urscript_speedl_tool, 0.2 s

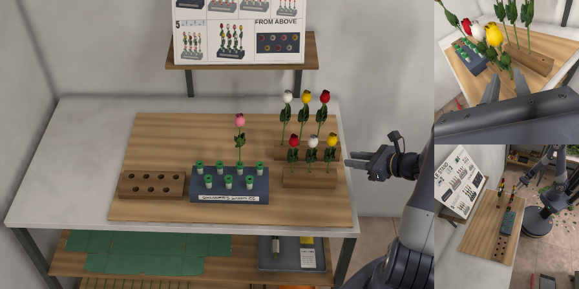R 348 1041 925, -72 42 55, 61 0 79, 28. Base. Camera 2014, -3 72 69, 100 5 0

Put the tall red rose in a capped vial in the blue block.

speedl(in_tool([-0.012, 0.156, 0.030, 0.53, -0.01, -0.24]), a=5)
rq_move(190)
set_base([0.000, 0.000, 0.00])
